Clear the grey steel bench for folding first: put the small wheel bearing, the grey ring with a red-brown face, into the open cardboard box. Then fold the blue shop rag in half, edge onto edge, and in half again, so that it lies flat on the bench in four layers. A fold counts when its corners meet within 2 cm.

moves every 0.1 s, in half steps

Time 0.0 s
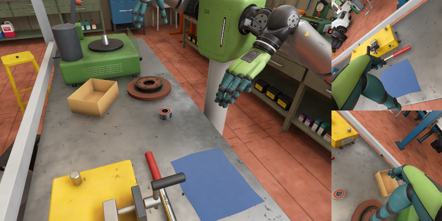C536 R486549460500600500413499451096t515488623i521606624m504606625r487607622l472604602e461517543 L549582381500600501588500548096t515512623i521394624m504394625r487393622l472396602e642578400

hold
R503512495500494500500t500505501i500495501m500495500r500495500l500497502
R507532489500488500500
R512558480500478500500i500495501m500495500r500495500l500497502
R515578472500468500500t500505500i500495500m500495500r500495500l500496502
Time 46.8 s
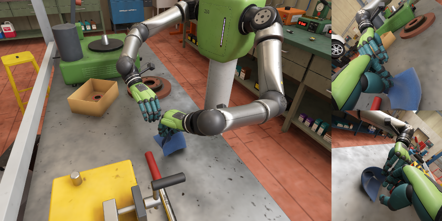C536 R486621407518595475556469424019t515530624i521564625m504564625r488564622l472566610e465576520 L501625391475593526565536434000t516461626i521447626m504450625r488453622l472451609e594608405

hold
hold
R487486506504502502500 L493502504491504492500
R472470513507502505500 L485506507481506484500
R454452523508502506500 L482508513476506478500
R445440528512502508500 L482512515474506475500
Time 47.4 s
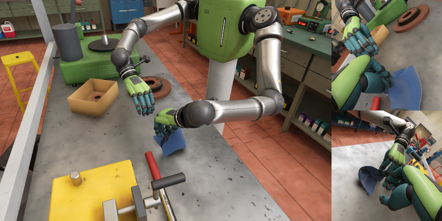C536 R479614411515597479556475421019t515530624i521564625m504564625r488564622l472566610e463571521 L499627392488598514566518427000t516461626i521447626m504450625r488453622l472451609e590605403

R440432532513502510500e482436513 L480514520471504475500
R442436530512504508500e485440513 L480516522471502475500
R454448523511504507500e492456509 L481516524471500475500
R469466516507502505500e497472503 L482518523472498476500
R484482509 L484522524474500478500
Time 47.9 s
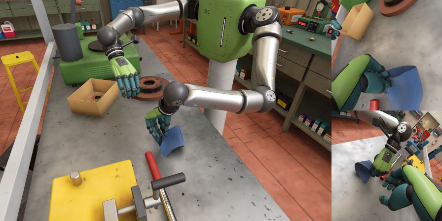C536 R467600418508599488556486418019t515530624i521564625m504564625r488564622l472566610e460558524 L495632397511599487566483427000t516461626i521447626m504450625r488453622l472451609e582601403

L484526524476500478500
L488530520479500481500
L492528515481500484500
L495518509489500491500
hold
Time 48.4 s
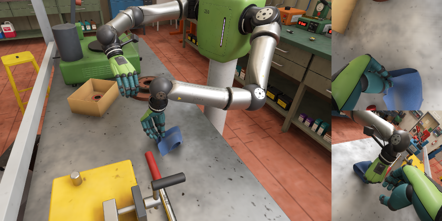C536 R466600418508599488556486418019t515530624i521564625m504564625r488564622l472566610e459558525 L493638401525593473562463431000t516461626i521447626m504450625r488453622l472451609e574601405

hold
hold
L501494502501490502500
L505488503504480505500
L508484506506474508500
L509482508508470509500
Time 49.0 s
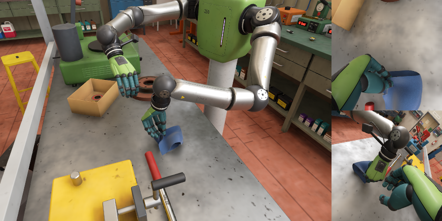C536 R467600418508599488556485418019t515530624i521564625m504564625r488564622l472566610e459558525 L494636402525594478571467438000t516461626i521447626m504450625r488453622l472451609e577602405

L511484507506468508500
L514488507504468507500
L515490508504468507500
L515492511504470505500
L513492510503472503500
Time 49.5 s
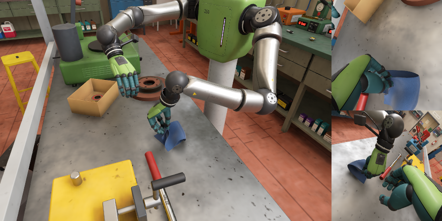C536 R467600418508599488556485418019t515530624i521564625m504564625r488564622l472566610e459558525 L497632404523597489587474458000t516461626i521447626m504450625r488453622l472451609e586605405

L511494507501478504500
L507498502500488503500
L503500500500496500500
hold
hold
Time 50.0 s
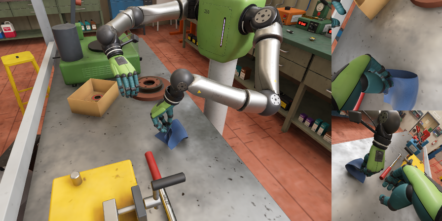C536 R467600418508599488556486418019t515530624i521564625m504564625r488564622l472566610e459558525 L499632405523597493592476470000t516461626i521447626m504450625r488453622l472451609e588606405

L495504509499504493500
L490508519496508485500
L485510520493512485500
L486514514495514488500
L490516506496514493500
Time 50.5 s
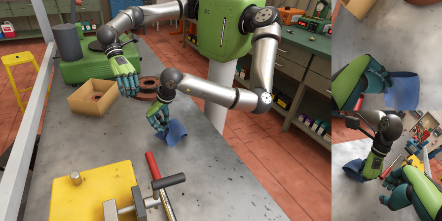C536 R467600418508599488556486418019t515530624i521564625m504564625r488564622l472566610e459558525 L496634409532594487586465463000t516461626i521447626m504450625r488453622l472451609e581605406

L490518503499516496500
L490518501499516496500
L490516501497514497500
L494508500499508498500
hold
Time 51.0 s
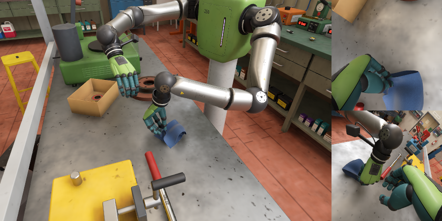C536 R467600418508599488556486418019t515530624i521564625m504564625r488564622l472566610e459558525 L494638409533593482581463454000t516461626i521447626m504450625r488453622l472451609e578605407

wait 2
Lt500489496i500508497m500501499r500499500l500499500
L500502500t499496498i500501499m500496500r499493500l500494500
Lt499505498i500493500m500490500r500489500l499487500
Lt499507499i499490500m500488501r500486500l500489500
Lt500507499i500488500
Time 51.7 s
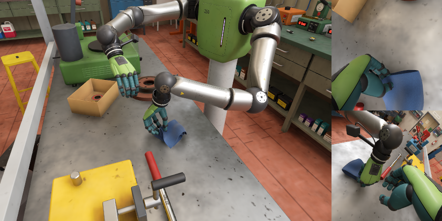C536 R467600418508599488556486418019t515530624i521564625m504564625r488564622l472566610e459558525 L494638409533593482581463454010t515466624i521441626m504440625r488441622l472440609e578605407

Lt500505500i500494499r500494500l501494500
Lm500499500l500496500
Li500501499
L498498501502500506500
L494498502507498515500
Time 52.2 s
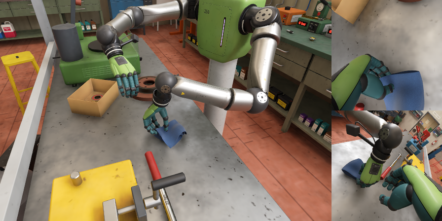C536 R467600418508599488556485418019t515530624i521564625m504564625r488564622l472566610e459558525 L494638409529594483582466454016t515469624i521438625m504438625r487437622l472435609e578605407

L493500504512496524500
L493500504516494528500
L493502504519494531500
L494504502517498533500
L497502503516500531500
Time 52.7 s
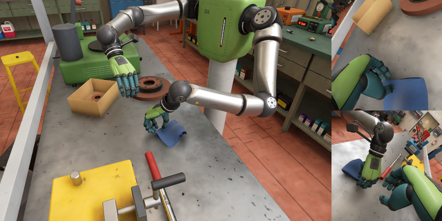C536 R467600418508599488556485418019t515530624i521564625m504564625r488564622l472566610e459558525 L491638411503600498589497454016t515469624i521438625m504438625r487437622l472435609e588611409

L500498503513500525500
L505484503507502515500
L512464505500502500500
L517452504494504490500
L520452499494504487500
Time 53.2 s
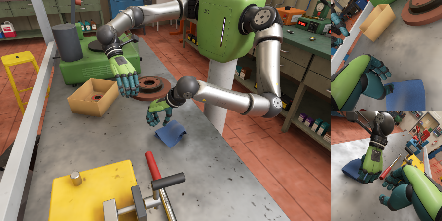C536 R467600418508599488556485418019t515530624i521564625m504564625r488564622l472566610e459558525 L493630412498600500588502452016t515469624i521438625m504438625r487437622l472435609e593611408

L526462491500506497500
L529476481512510514500
L529490476518510524500
L530496470522510529500
L531500469522512529500
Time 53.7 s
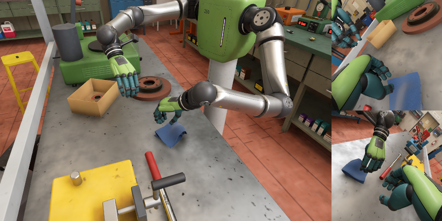C536 R467600418508599488556485418019t515530624i521564625m504564625r488564622l472566610e459558525 L501625406482597514581523446016t515469624i521438625m504438625r487437622l472435609e601611407

L533502467520512530500
L530502467519510529500
L530502467520510527500
L528500471519510526500
L523502475516508523500
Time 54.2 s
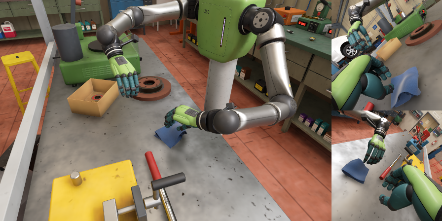C536 R467600418508599488556485418019t515530624i521564625m504564625r488564622l472566610e459558525 L508625399460585533566552446016t515469624i521438625m504438625r487437622l472435609e609615411

L516502484513506515500
L508502494
hold
hold
R512516493496496495500t500504500i500496500m500495500r500495500l500494500 L505504496501498502500t500506500i500494500m500494500r500494500l500494500
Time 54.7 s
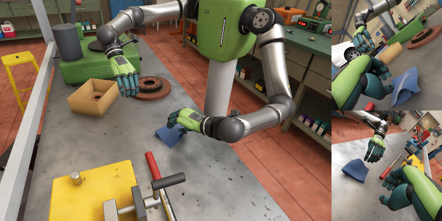C536 R467600418508599488556486418019t515530624i521564625m504564625r488564622l472566610e459558525 L509625397456582538562558447016t515469624i521438625m504438625r487437622l472435609e608616412

R524534485491492492500 L509508495504498505500t500509500i500491500m500491500r500491500l500491500
R538552476484490487500i500496500r500495500l500494500 L513512494506496508500
R546564471479488481500t500503500i500496500m500496500r500496500l500497500 L515516493508494509500t500504500
R552572469476486481500t500503500i500496500r500497500e529580481 L515518493509494511500
R554574468476484481500t500503500i500496500 L513518494509494511500
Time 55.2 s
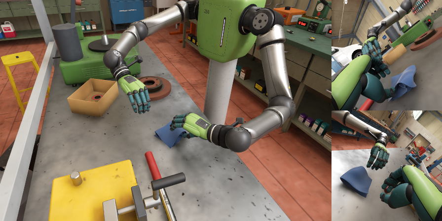C536 R479616410525593473561463430007t515536624i521557625m504557625r488557622l472559610e464574521 L513628395448575541559566454034t515478624i521429625m504429625r487428622l472427609e611619416

R549570472477486482500i500499500 L510516497506496508500
R540564477481490484500t500506498i500497499m500498499 L507514499504496505500
R528556484484496487500t499500500i500499500m501500500 L501512502501498504500
R522550492487502488500t500503499i500498500m500499500 L500512503503498503500
R513544497488504489500t501505498i500497499m500499499 L497512503
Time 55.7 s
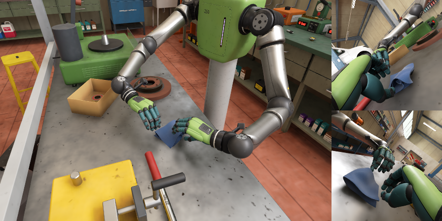C536 R488632405539583460558445440001t515539623i521555625m504556625r488557622l472559610e475592515 L514632395443571542557570458034t515478624i521429625m504429625r487428622l472427609e613622419

R509538498491504492500t500499501i500501500m500500501 L497512503
R504530499t500499501i500499500m501500500 L495512504
R503522500t500502500i500498500m500499500 L497512505500498500500
R502516499t500498501i500501501m500501500e503498495 L497512505
R500516500e500494494 L495510504
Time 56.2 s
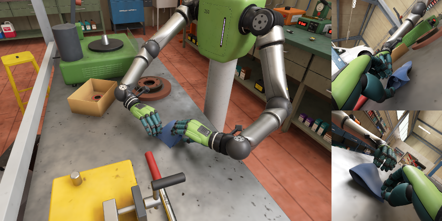C536 R489638404540581457556441441000t515540624i521554625m504555625r488557622l472559610e479596515 L513635396443571541558570459034t515478624i521429625m504429625r487428622l472427609e612624421

Rm500501500 L497506503501500502500
Ri500501500
R500502500500500500500 L500500500
R500502500
hold
Rt500497501
L498500501
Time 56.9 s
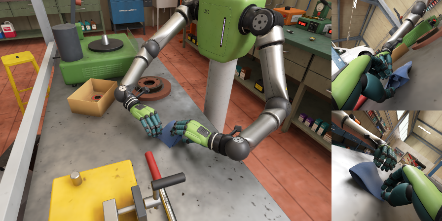C536 R489639404540581457555441441002t515539624i521556626m504556625r488557622l472559610e479596514 L512635397442570542557571459034t515478624i521429625m504429625r487428622l472427609e612624421

L492500506500504500500
Rt499496501 L485500513500506500500
L482500515500508500500
L484500516500508500500
L484498516500508500500
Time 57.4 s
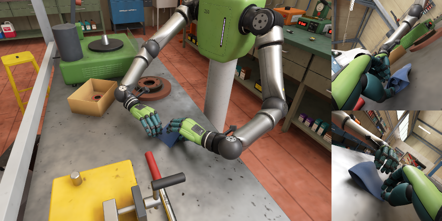C536 R489639404540581457555441441002t515539624i521556626m504556625r488557622l472559610e479596514 L509635400445570545554571456034t515478624i521429625m504429625r487428622l472427609e608624420

Rt500495501 L486496514500508500500
L487496516500510500500
L490496516500510500500
Rt500495501 L497494515500512500500
L506494513500514500500
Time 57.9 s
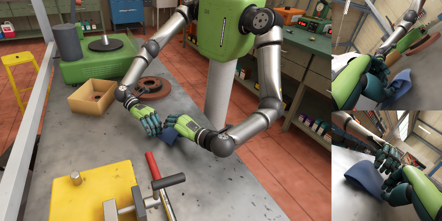C536 R489639404540581457555441441003t515539624i521556626m504556625r488557622l472559610e478596514 L507634405450570550550571450034t515478624i521429625m504429625r487428622l472427609e604623419

Rt500495501 L510492512500514500500
L510494512500514500500
Rt499495501 L510498515500512500500
L511500517500510500500
L511502517500508500500
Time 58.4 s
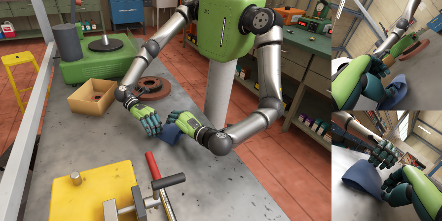C536 R489639404540581457555441441003t515538624i521556626m504556625r488557622l472559610e478596514 L510633409456570555544571445034t515478624i521429625m504429625r487428622l472427609e603623418

Rt499495501 L510504515500508500500
L510506515500506500500
L510506515500504500500
L510506512500504500500e513500500
Rt500495501 L510506512500504500500
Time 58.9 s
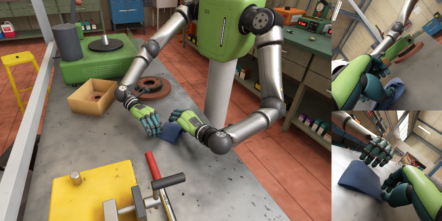C536 R489639404540581457555441441003t515538624i521556626m504556625r488557622l472559610e478596514 L513634413458571557541571442033t515477624i521429625m504429625r487428622l472427609e605623419

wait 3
Rt499495502 Lt501501500
hold
hold
L495500504497498497500t501504501i500498500m500498500r500498500l500497500
L491502505496496495500t502507501i500496500m500496500r500496500l500496500
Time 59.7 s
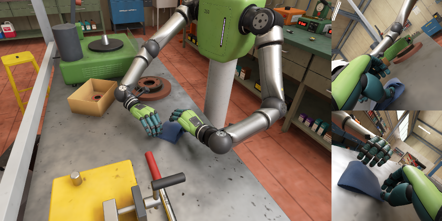C536 R489639404540581457555441441003t515538625i521556626m504556625r488557622l472559610e478596514 L513635414459571557541570442034t515478624i521428625m504428625r487428622l472426609e606623419

L493504504495496497500
L494506502495496497500t501506500
Rt498495501 L494506500
L496508495
L496506493500498500500
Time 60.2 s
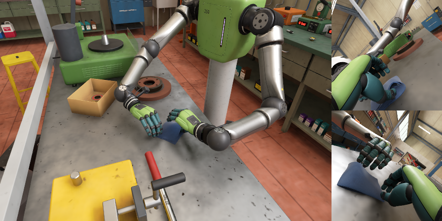C536 R489639404540581457555441441003t515538625i521556626m504556625r488557622l472559610e478596514 L511636414459574553544567441042t516482624i521425625m504425626r487424622l472423609e606623419

L495504491t499504500
Rt499494501 L494502490500498500500
L494502490500498500500
L494502490500496500500
L494502490t498505500
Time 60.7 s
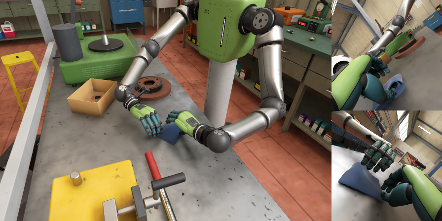C536 R489639404540581457555441441003t515538624i521556626m504556625r488557622l472559610e478596514 L510636411458574552546567442041t516481624i521425625m504425626r487424622l472423609e605623419

L494502490500498500500
L494500490500498500500
L496496493t498504501
Rt499495501 L498492494
hold
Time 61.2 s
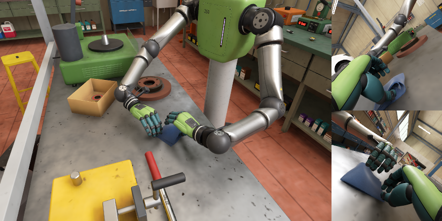C536 R489639404540581457555441441003t515538624i521556626m504556625r488557622l472559610e478596514 L509635409458574552547567442044t515484625i521425625m504425626r487424622l472423609e604622418

L499498498t499501500
hold
Lt499500500
Lt499500500
L503500497t500499500
L508500491
L513500484
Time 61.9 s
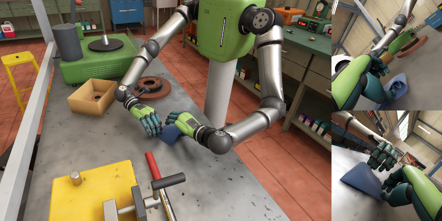C536 R489639404540581457555441441003t515538624i521556626m504556625r488557622l472559610e478596514 L510635408457574552547567442043t514483625i521425625m504425626r487424622l472423609e604622417

L513500481t501499500
L516498481
L516496481
L514490486499500498500
Rt500495501 L511478491493498495500t500499500
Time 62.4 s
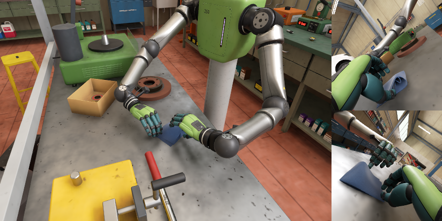C536 R489639404540581457555441441003t515538624i521556626m504556625r488557622l472559610e478596514 L514633404458575551547566442043t515483625i521425625m504425626r487424622l472423609e605620416

L509468498489496491500
L504464507486496486500
L494466515481494484500
L491472518481494484500
L493478516484496487500
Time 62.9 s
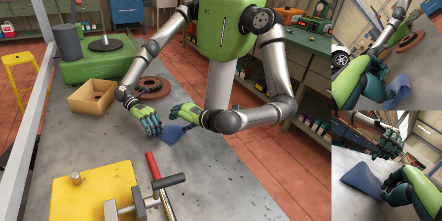C536 R489639404540581457555441441003t515538624i521556626m504556625r488557622l472559610e478596514 L514625406467587537558550435042t515482625i521425625m504425626r487424622l472423609e610616412

L496488511
hold
hold
L499500498500500500500
L497502503500504500500
L492506515500514500500
